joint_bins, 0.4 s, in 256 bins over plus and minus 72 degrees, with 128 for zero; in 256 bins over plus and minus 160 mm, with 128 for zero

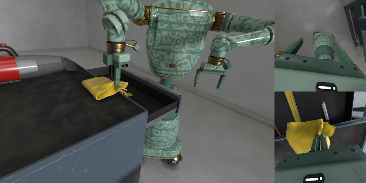R joints -62 146 40 78 140 -72 92, 548 -299 1010, -1 0 -100, 70 71 0, 5. L joints 93 40 -108 123 104 -89 111, 361 149 954, 0 0 -100, 0 -100 0, 110. Torso joints 381. Camera 1074 -196 1241, -89 -2 -45, -6 100 8

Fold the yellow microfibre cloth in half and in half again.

128 128 128 128 128 128 128 107 128 128 128 128 128 128 128 255 128
